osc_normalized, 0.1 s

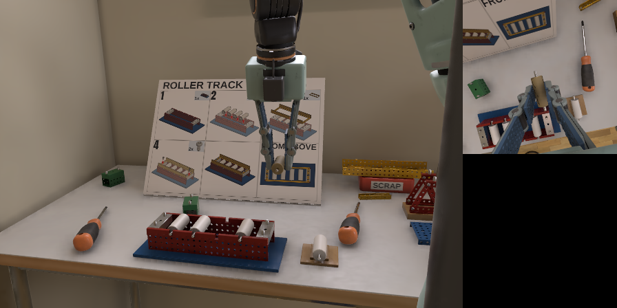R 484 42 144, 20 -9 -98, -43 -90 0, 21. Base. Camera -208 274 347, 95 -19 -26, -21 -98 -3

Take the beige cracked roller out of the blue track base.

[0.011, -0.020, -0.138, 0.000, 0.000, 0.000, 0.83, 0.000, 0.000, 0.000]
